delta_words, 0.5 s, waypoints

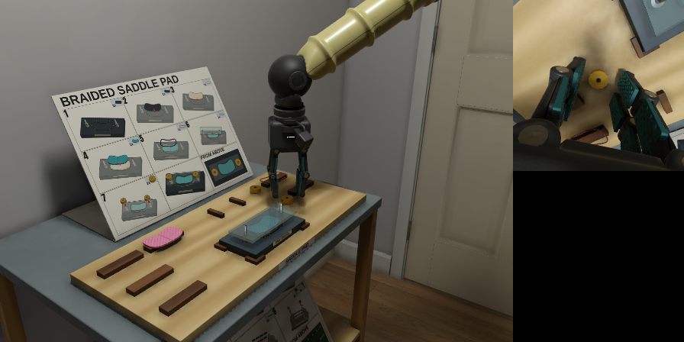R 64 400 906, 0 100 0, -100 0 -8, 43. Camera 460, 0 37 93, 100 0 0

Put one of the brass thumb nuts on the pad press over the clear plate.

R down 21 away 1 tipaway 0 close 2
